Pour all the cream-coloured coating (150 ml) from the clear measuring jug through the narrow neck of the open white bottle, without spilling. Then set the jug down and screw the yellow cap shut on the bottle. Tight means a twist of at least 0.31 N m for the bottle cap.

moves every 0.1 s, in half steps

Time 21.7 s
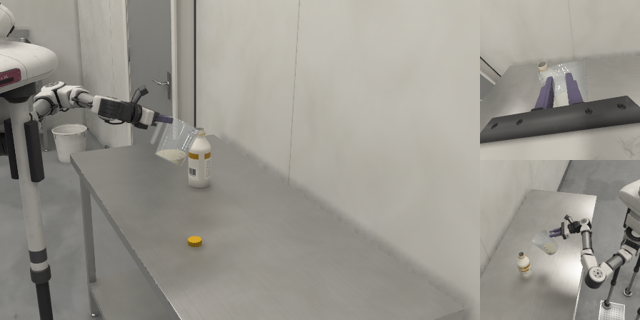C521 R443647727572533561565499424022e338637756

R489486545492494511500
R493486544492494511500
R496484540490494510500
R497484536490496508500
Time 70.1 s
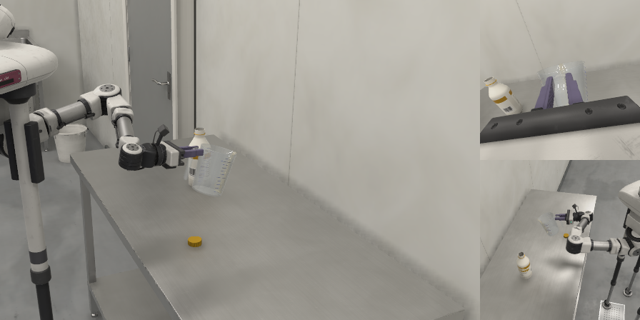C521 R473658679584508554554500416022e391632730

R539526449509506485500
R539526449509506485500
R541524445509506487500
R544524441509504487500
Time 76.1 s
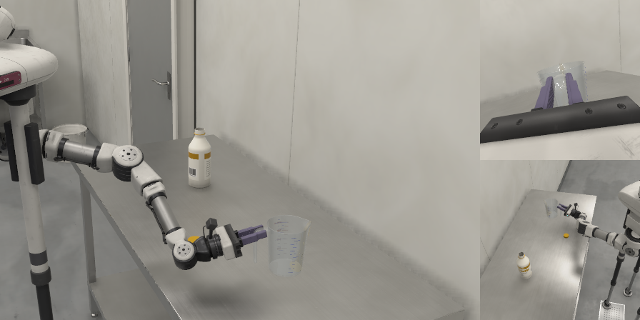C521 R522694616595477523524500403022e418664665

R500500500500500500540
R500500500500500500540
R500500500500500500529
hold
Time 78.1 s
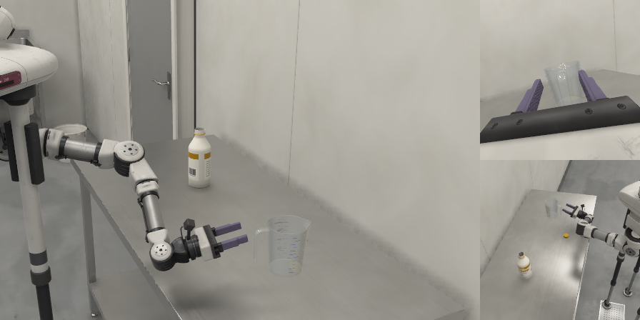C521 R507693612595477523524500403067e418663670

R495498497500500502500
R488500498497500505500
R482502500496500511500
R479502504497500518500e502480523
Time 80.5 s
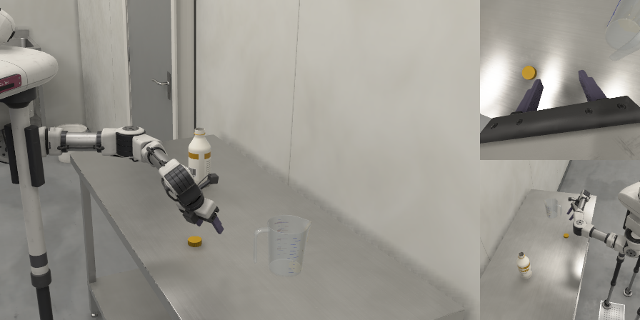C521 R483698628531584545582500443067e418652679

R487498514479470514500e498464508
R487502512477470512500e498464512
R486508511478470510500e497474516
R487504514480468508500
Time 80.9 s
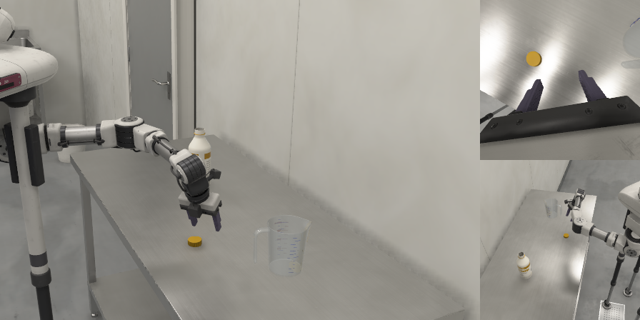C521 R480699631515592536593500463067e417645682

R489498512480468508500
R488504510478468506500e495510524
R488502510479466504500
R489502512481466502500
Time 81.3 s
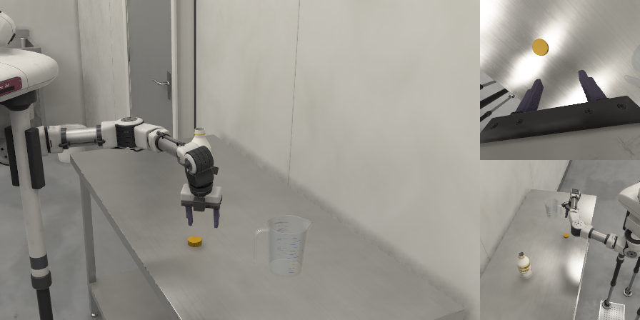C521 R477699634503597524599500488067e416647687

R490502510481466502500
R489504512484466501500
R491504513484466499500
R493504513484464499500
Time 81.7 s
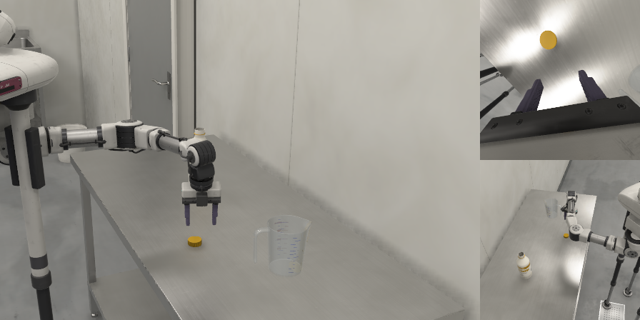C521 R475700636499599511599500514067e415651694

R491502513486464497500
R491502513488464498500
R493502513491464496500
R493504515493462496500
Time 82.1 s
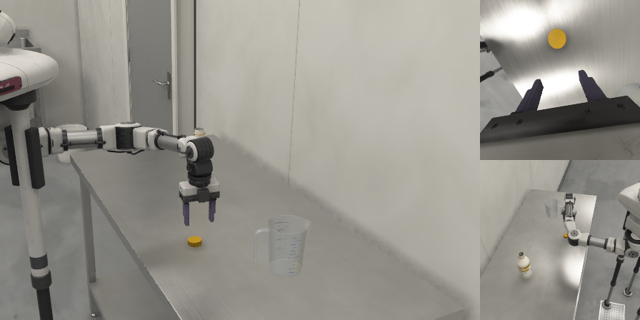C521 R474700639499600502591500541067e412655701

R493504515495462497500e487506524
R492504519496462499500
R492506519498462500500
R492510519500462500500
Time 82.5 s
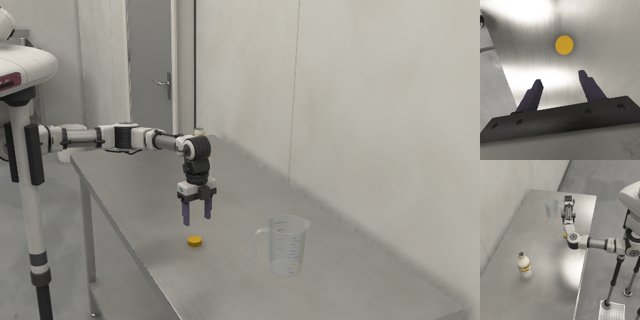C521 R472701643500600500576500566067e409657706

R494506519500462500500
R494506519500460500500
R493508517500462500500
R493510517500462500500e491504515
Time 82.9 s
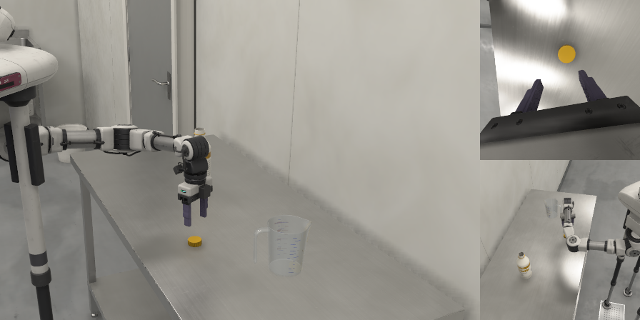C521 R471703647500600500553500585067e407659709

R494512519500462500500
R495512517500462500500
R497514518500464502500
R497516518500468502500
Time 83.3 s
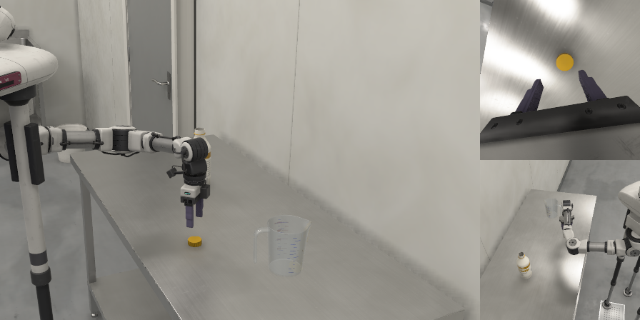C521 R470706651500600500528500596067e405661712

R497518516500474500500
R497518514500480500500
R498516512500488500500
R498512508500494500500
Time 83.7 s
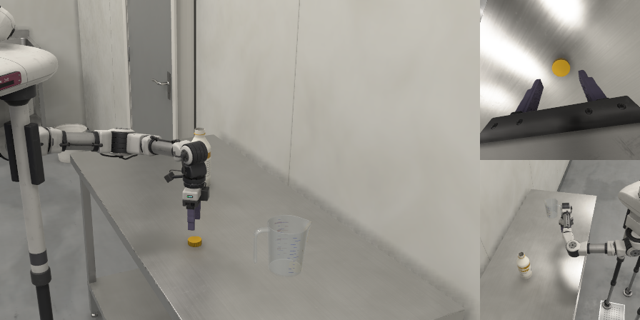C521 R469710654500600500515500599067e404664714

R500508502
hold
hold
hold
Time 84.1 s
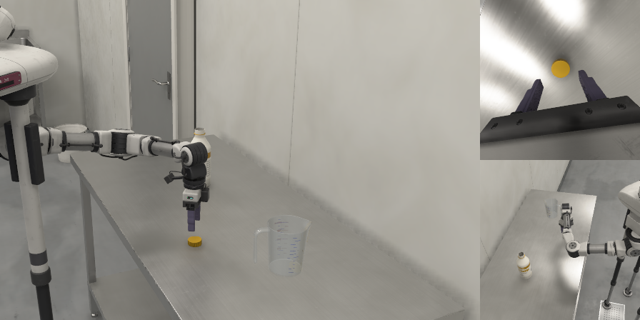C521 R469710654500600500514500599067e403665714

R500504500500500500492
R500508500
R502514500e500500500
R502520500
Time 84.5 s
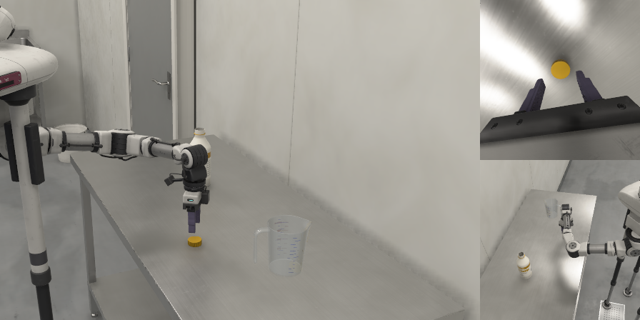C521 R469712654500600500514500599059e403665714

R502522500
R500526500
R500528500
R500530498
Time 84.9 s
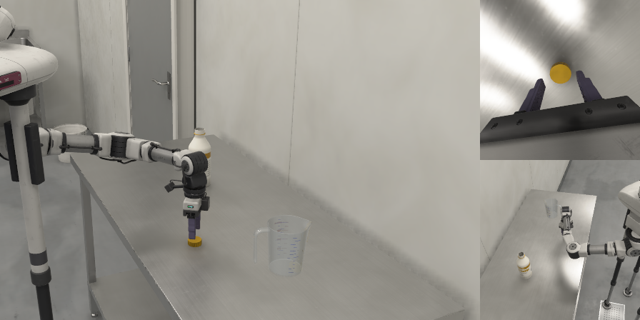C521 R469718654500600500514500599059e403668714

R500528498
R498526500
R500526500
R500522500
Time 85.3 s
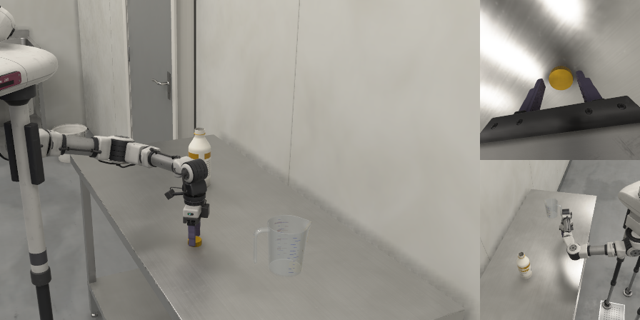C521 R469724653500600500514500599059e402671714

R500516500
R500510502
hold
hold
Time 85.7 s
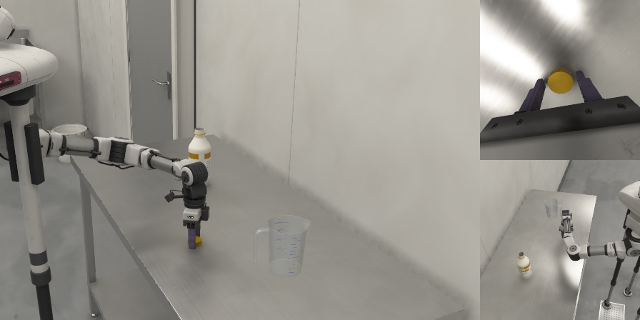C521 R469726654500600500514500599059e402672714

hold
R502500500
R504500501500500500460
R504500501500500500460
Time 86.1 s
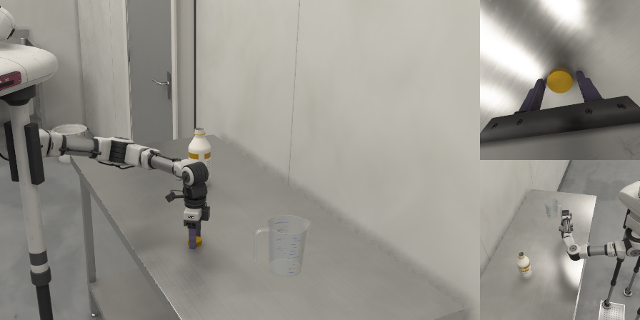C521 R470726654500600500514500599059e402672714

R502500500500500500460
hold
hold
R500500500500500500460
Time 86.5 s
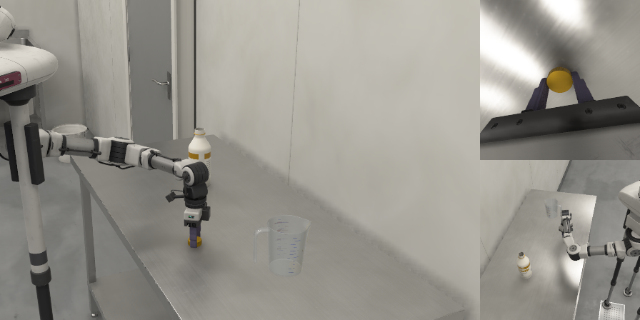C521 R470726654500600500514500599043e402672713

R500500500500500500490
R500500500500500500490
R500500500500500500490
hold
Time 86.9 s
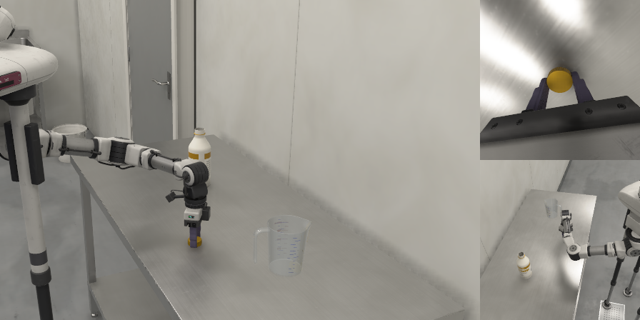C521 R470726654500600500514500599042e402672713

hold
hold
hold
hold
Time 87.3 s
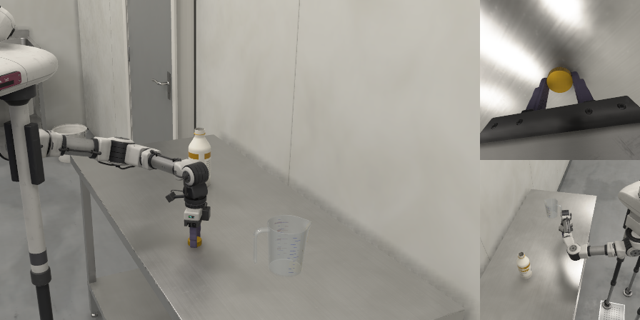C521 R470726654500600500514500599042e402672713

R500498500e502490500
R500492500
R502486500500498500500
R500482500500496500500
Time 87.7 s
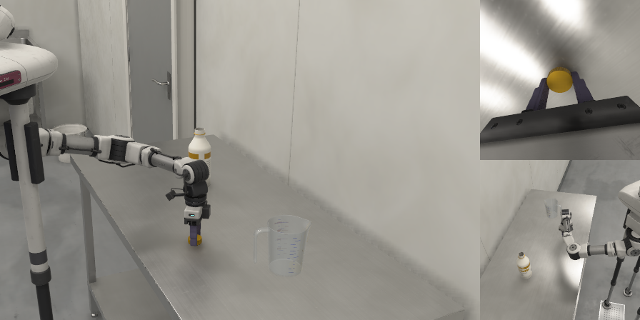C521 R470724654500600500513500599042e402670714

R499476504500490500500
R499472506500484500500
R497468505500480500500
R494464509500476500500
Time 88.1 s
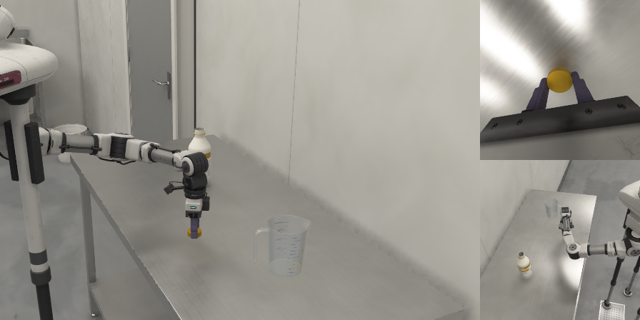C521 R470717655500600500501500600042e402669714

R493458515500470500500
R489454522500468500500
R486452528500466500500e489478522
R486452530500466502500e489462526
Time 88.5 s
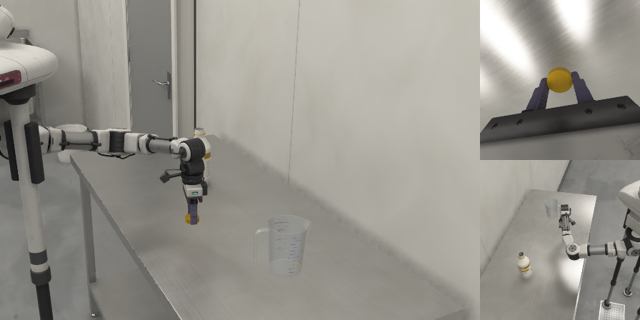C521 R467707660500600500476500597042e400665718

R489452535500466502500e488452528
R491452537500466500500e486456528
R486450540500464500500e482450531
R482450541500464500500e477450532
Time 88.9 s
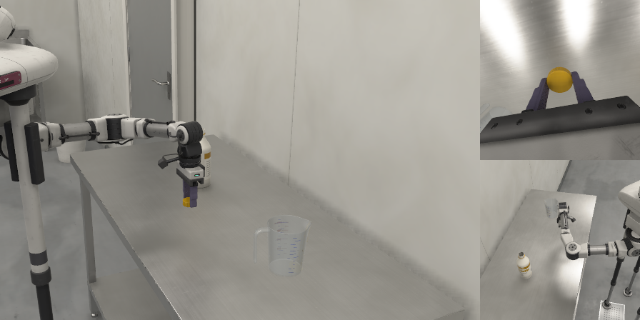C521 R465697668500600500451500587042e397655725

R480454547500466500500e471454533
R481458553500466502500e467448534
R482460558500466502500
R482460558500466500500
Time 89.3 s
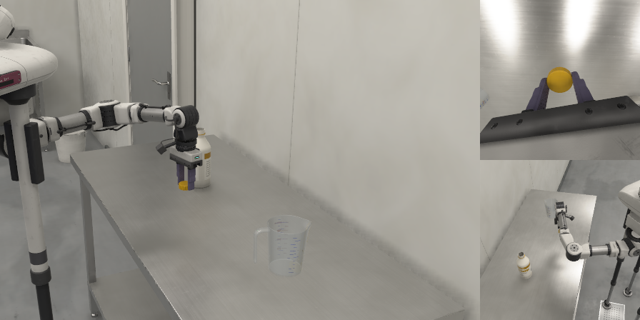C521 R460687680500600500430500572042e390645733

R484460558500464500500e466476528
R482464560502464500500e462460527
R482466562500466500500e456450526
R481466564500466500500
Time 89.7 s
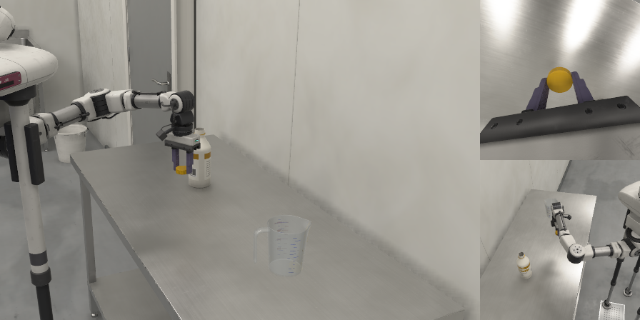C521 R457680691500600500416500554042e382637739

R483466564500466502500
R485466564500466502500
R485468566500464500500e464478517
R485468566500464500500e460460517
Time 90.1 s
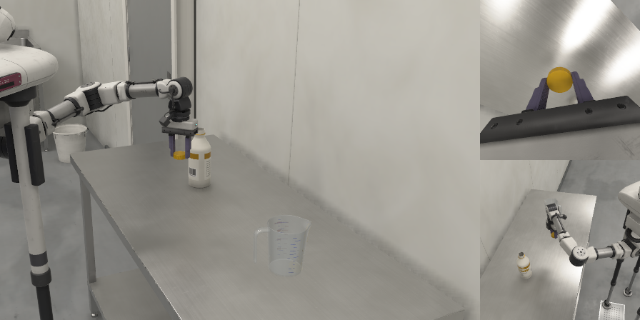C521 R453672708500600500403500526042e374633743

R487472567500466500500e461452511
R489476567502466500500
R489478567502466500500
R489476567500466500500
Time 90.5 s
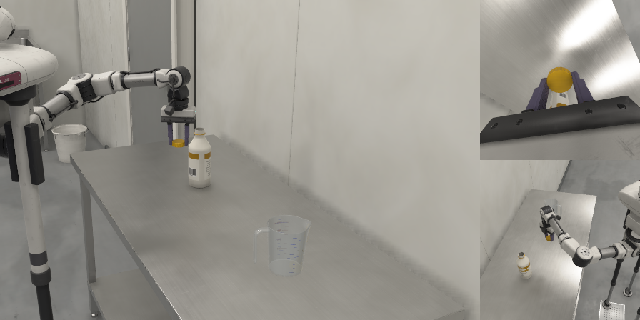C521 R451667720500600500400500504042e366626745

R489482567500464500500e474486507
R489486565500464500500
R492488564502466500500
R496488560502466500500
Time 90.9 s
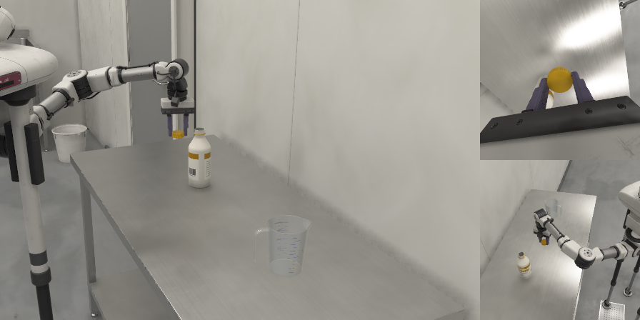C521 R449664736499600500403499474042e362624747

R499490559500464498500
R499490559500464498500e494490501
R503492556500466500500
R508492553500466500500
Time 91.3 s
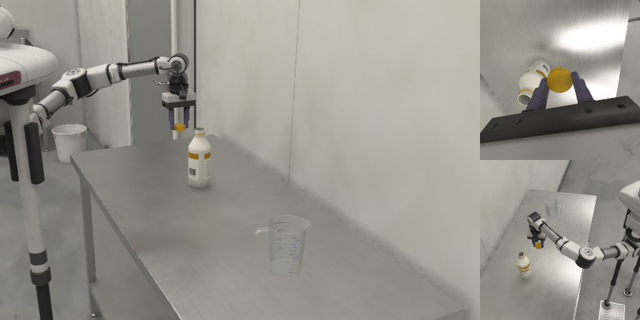C521 R449661749500600500414500449042e361622747

R511496549502466500500
R511498549502466500500
R514500544500466500500
R515504540500468500500
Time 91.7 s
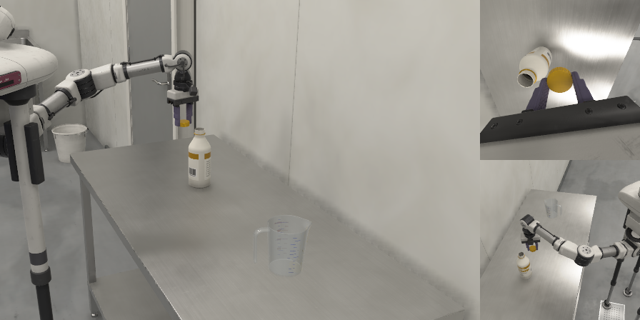C521 R452661759500600499430499429042e365623745

R516506534502470500500e520498490
R519506528502474498500
R518504522500478498500
R515506517500482500500
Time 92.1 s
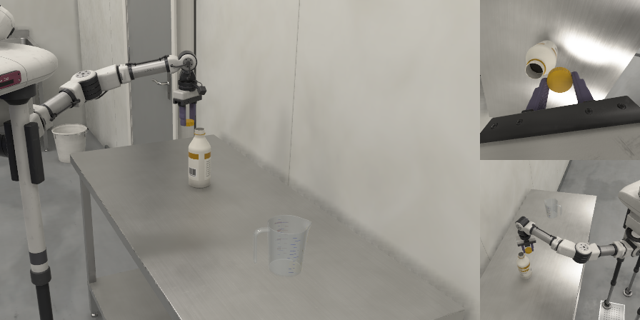C521 R456662764500600500444500417042e370623743

R512504513500486500500
R509504508500492500500
R505502505500494500500
hold
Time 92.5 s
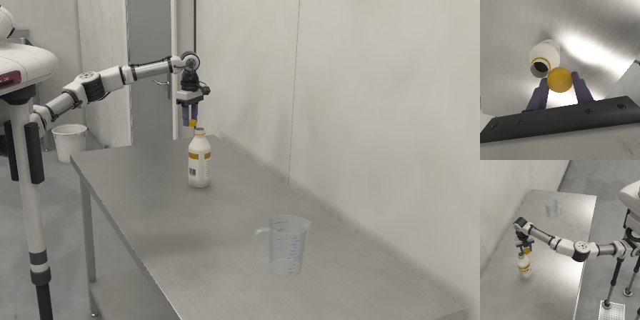C521 R458663766500600500450500413042e373624741

R502500500
hold
hold
R504502503500498500500
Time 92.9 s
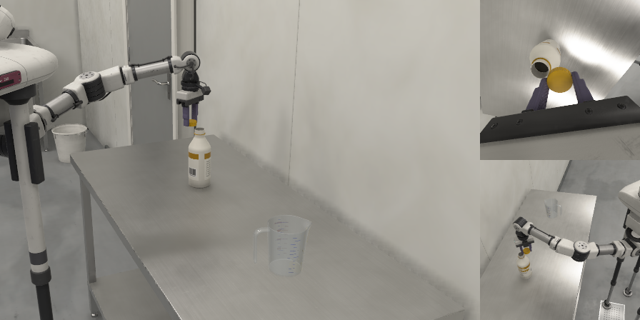C521 R458663766500600500450500413042e373624741

R507502507500496500500
R514504511500492500500
R518504512500490500500
R522504513502486500500
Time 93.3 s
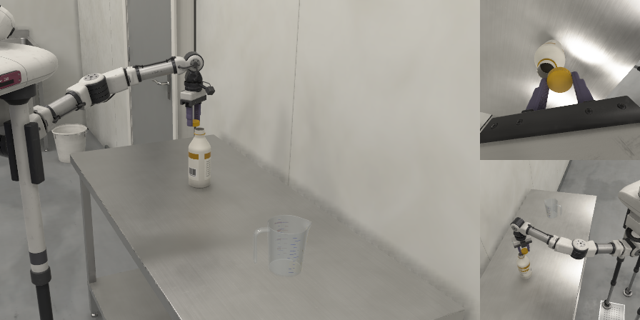C521 R461664768500600499455499411042e378625739

R520504514502484500500
R518506514500484498500
R516508513500484498500
R512510511500482500500
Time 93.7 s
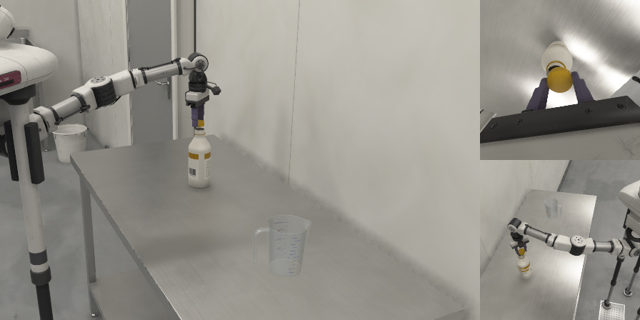C521 R465665771500600500467500405042e384626734

R509512508500484500500
R505512507502486500500
R503510505502488500500
R504508501500492500500
